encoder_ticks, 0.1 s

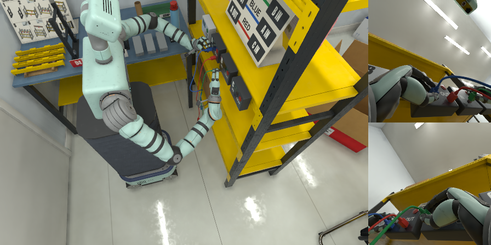R joints 34 29 -30 91 -9 50 42, 508 -37 1063, 30 95 9, 6 -12 99, 9, tips 15 30 104, 18 51 105, 5 53 106. L joints 58 57 -71 84 23 84 11, 521 127 1064, 24 -97 6, 0 -7 -100, 11, tips 12 -29 104, 18 -52 105, 3 -53 106. Torso joints 246. Base. Camera 229 -717 1829, 8 50 -86, 97 -23 -5
2432,2378,1705,3083,1948,2622,2526,9,15,30,104,18,51,105,5,53,106,2704,2701,1235,3003,2307,3008,2175,11,12,-29,104,18,-52,105,3,-53,106,246,0,0,2048

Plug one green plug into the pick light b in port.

2432,2378,1705,3081,1948,2622,2527,0,17,46,98,17,40,101,4,49,104,2704,2700,1235,3002,2307,3009,2175,14,12,-28,104,17,-54,105,3,-55,106,246,0,0,2048
